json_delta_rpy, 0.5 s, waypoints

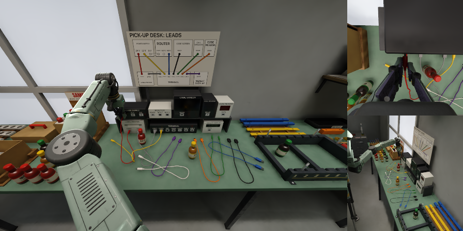R 855 324 180, 21 0 -98, 2 -100 1, 11. Base. Head 0 33. Camera 245 0 579, 84 0 -54, 0 -100 0

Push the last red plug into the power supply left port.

{"arm": {"position": {"x": 14.3, "y": 0.7, "z": 0.4}, "rotation": {"roll": 0.4, "pitch": -0.2, "yaw": -0.2}, "grip": 0.00}}
